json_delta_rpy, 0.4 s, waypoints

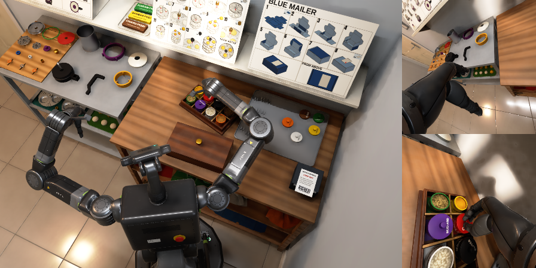R 677 -259 78, 4 -7 -100, 99 17 3, 3, tips 15 36 124, 24 51 125, 6 57 126, -10 43 56, -22 41 51. L 479 328 229, 0 0 -100, -100 0 0, 96, tips 15 12 123, 21 -106 124, 4 -106 125, -13 -107 122, -28 -104 102. Base. Camera -338 -150 1471, 49 -3 -87, -11 -99 -3

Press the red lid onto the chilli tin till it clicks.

{"right": {"position": {"x": 0.0, "y": 0.5, "z": -2.3}, "grip": 0.00, "thumb": {"thumb_x": 0.1, "thumb_y": 12.3, "thumb_z": -4.1}, "index": {"index_x": -1.0, "index_y": -4.0, "index_z": -2.0}, "middle": {"middle_x": -0.2, "middle_y": -9.1, "middle_z": -4.2}, "ring": {"ring_x": -0.2, "ring_y": -0.1, "ring_z": -0.3}, "little": {"little_x": 0.7, "little_y": -0.9, "little_z": 0.8}}, "left": {"position": {"x": 0.1, "y": 0.2, "z": -0.2}}}
